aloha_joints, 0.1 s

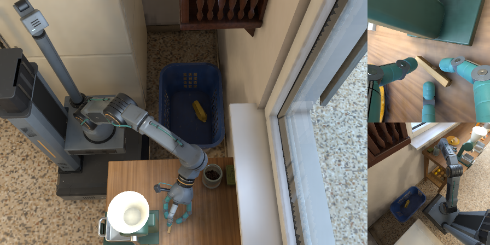R joints 37 33 65 -78 91 -118, 426 -507 882, -33 -70 -64, 27 58 -77, 35, tips 0 -26 146, 21 13 146, -22 13 146. Torso joints 177. Camera 480 -730 2212, 0 41 -91, 100 -3 -1
[0.637, 0.573, 1.140, -1.364, 1.590, -2.053, 0.25, 0.000, -0.026, 0.146, 0.021, 0.013, 0.146, -0.022, 0.013, 0.146, 0.177]

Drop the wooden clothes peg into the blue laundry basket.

[0.635, 0.572, 1.152, -1.364, 1.583, -2.040, 0.11, 0.000, -0.015, 0.147, 0.012, 0.007, 0.147, -0.013, 0.008, 0.147, 0.177]
